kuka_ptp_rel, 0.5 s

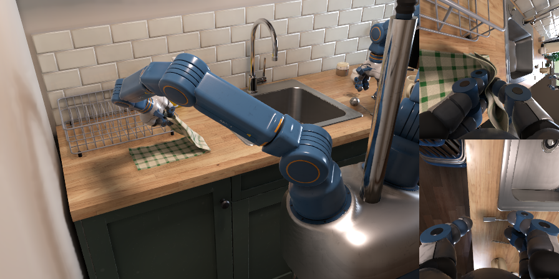R joints 54 16 36 103 -33 55 -4, 418 -401 1047, 9 0 -100, 100 0 9, 50, tips 0 -37 116, 15 36 117, -15 36 117. L joints 46 38 21 74 21 63 57, 554 361 1051, 37 -66 -66, 0 -71 71, 0, tips 0 10 117, 16 -7 119, -17 -6 118. Torso joints 193. Camera -603 672 1604, 81 -33 -48, -39 -92 -5

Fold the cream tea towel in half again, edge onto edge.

R: PTP_REL {A1 0.03, A2 0.02, A3 -0.01, A4 -0.03, A5 0.01, A6 0.00, A7 -0.05}
R: GRIP(49.9)
L: PTP_REL {A1 2.10, A2 7.20, A3 -1.80, A4 -11.53, A5 -1.22, A6 6.51, A7 -2.67}
L: GRIP(0.6)
